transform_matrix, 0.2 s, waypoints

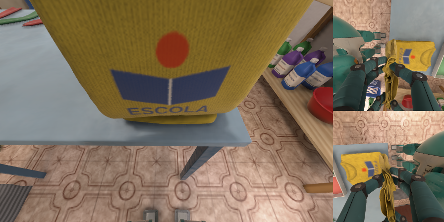R 293 -76 263, -12 0 -99, -99 1 12, 2, tips 0 -10 144, 12 10 146, -12 10 146. L 292 52 275, -12 0 -99, 99 -1 -12, 3, tips 0 10 143, 12 -10 145, -12 -11 146. Base. Head 0 54. Camera 181 0 210, 58 0 -81, 0 -100 0
right matrix: -0.011 -0.993 -0.118 0.293 -1.000 0.011 0.000 -0.076 0.001 0.118 -0.993 0.263; gripper: 0.002; thumb: 0.000 -0.010 0.144; index: 0.012 0.010 0.146; middle: -0.012 0.010 0.146
left matrix: 0.011 0.993 -0.116 0.292 1.000 -0.011 0.001 0.052 0.000 -0.116 -0.993 0.275; gripper: 0.003; thumb: 0.000 0.010 0.143; index: 0.012 -0.010 0.145; middle: -0.012 -0.011 0.146
base: 0.000 0.000 0.000
head: -0.002 0.950

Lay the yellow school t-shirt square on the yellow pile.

right matrix: -0.011 -0.993 -0.118 0.303 -1.000 0.012 0.000 -0.081 0.002 0.118 -0.993 0.243; gripper: 0.000; thumb: 0.000 -0.004 0.142; index: 0.012 0.004 0.144; middle: -0.012 0.005 0.144
left matrix: 0.011 0.993 -0.117 0.307 1.000 -0.011 0.002 0.052 0.000 -0.117 -0.993 0.255; gripper: 0.000; thumb: 0.000 0.005 0.142; index: 0.012 -0.007 0.144; middle: -0.012 -0.007 0.144
base: 0.000 0.001 0.000
head: -0.002 0.947
